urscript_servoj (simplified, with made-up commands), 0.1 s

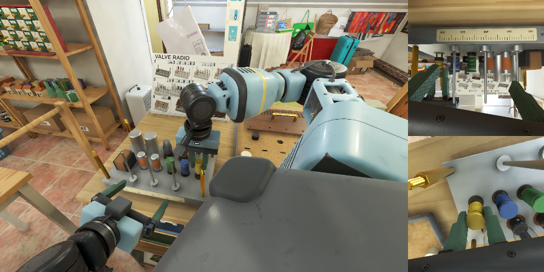R joints -56 102 79 132 90 -87 120, 365 -341 938, 0 0 -100, 92 40 0, 26. L joints 105 14 -99 116 -158 39 -129, 412 -170 954, 33 -83 -45, 94 26 20, 110. Torso joints 418. Base. Head -55 40. Camera 157 -70 1335, 44 -63 -64, -82 -57 0
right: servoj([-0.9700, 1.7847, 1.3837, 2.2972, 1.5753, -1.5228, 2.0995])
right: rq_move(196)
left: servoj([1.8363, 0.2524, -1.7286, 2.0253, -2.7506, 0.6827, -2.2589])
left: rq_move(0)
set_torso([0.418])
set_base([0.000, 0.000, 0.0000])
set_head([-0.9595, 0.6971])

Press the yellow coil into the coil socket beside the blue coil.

right: servoj([-0.9747, 1.7859, 1.3779, 2.2960, 1.5682, -1.5158, 2.0997])
right: rq_move(210)
left: servoj([1.8375, 0.2526, -1.7282, 2.0257, -2.7496, 0.6824, -2.2592])
set_base([0.000, 0.000, 0.0001])
set_head([-0.9584, 0.6970])
